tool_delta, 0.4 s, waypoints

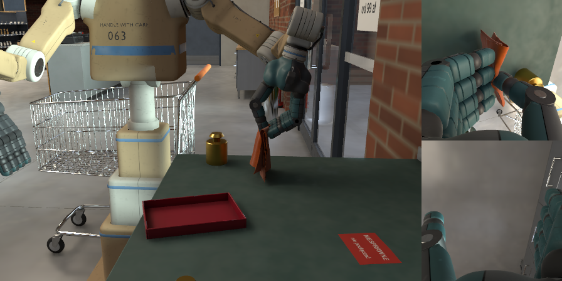R -577 323 962, 0 100 0, 100 0 -9, 156, tips 0 -96 181, 43 93 184, 14 93 184, -14 93 184, -43 93 184. L 154 261 1033, -28 96 4, -95 -28 12, 0, tips 0 16 180, 43 -6 178, 14 -6 178, -14 -6 178, -43 -6 178. Camera 401, 0 28 96, 100 1 0

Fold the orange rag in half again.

R500500500500500500500 L499448513500500500500t500488496i500509496m500509496r500509496l500509496
